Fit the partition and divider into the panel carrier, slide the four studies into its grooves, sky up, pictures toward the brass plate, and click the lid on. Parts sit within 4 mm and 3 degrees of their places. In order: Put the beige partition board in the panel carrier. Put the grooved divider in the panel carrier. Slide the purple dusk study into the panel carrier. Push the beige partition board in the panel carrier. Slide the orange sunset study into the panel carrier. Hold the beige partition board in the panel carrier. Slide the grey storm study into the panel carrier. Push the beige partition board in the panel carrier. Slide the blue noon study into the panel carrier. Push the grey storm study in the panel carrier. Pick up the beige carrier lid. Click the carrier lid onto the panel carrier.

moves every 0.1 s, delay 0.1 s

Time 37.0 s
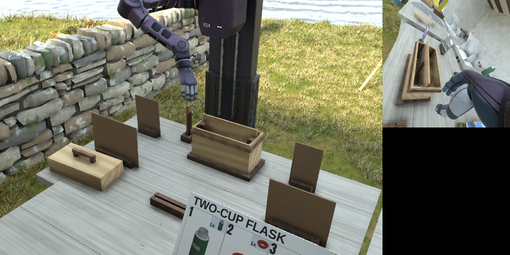C529 R502658602500600500533500406027t513519604i517559605m503559606r490559602l477561592e439580646

Rt500476500i502525500m501523501r501476475l505477487
Rt500476498i502522497m502525499r502479460l506472469
Rm502518498r501491466l503483464
Rr500498484l500496475
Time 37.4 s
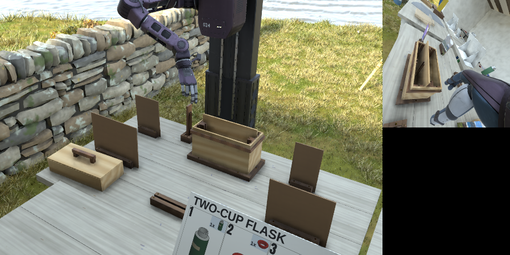C529 R502658602500600500533500406073t512497605i519584606m504581607r491534575l482537576e439580646

Rr500500497l500501491
Rr500500498
R501500501t500509501i500491500m500490500r500501497l500500498
R501501502500498500500t500511501i500489500m500487500r500501497
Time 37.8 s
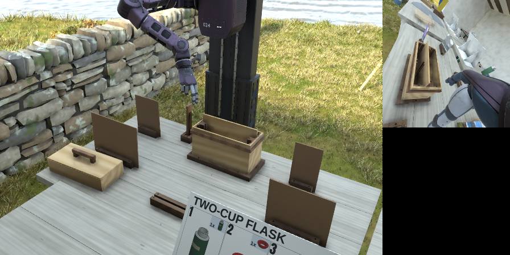C529 R502658602500600500533500406080t512490603i520587605m505589605r491533558l482532552e439580646

R501502504499496501500t500514501i500490500m500488500e496508505
R501503506499493502500t500512500i500490500m500488500e493511508
R501504509499491502500t500512500i500488500m500488500e491514511
R500505510498489502500t500512500i500489500m500488500e492512511
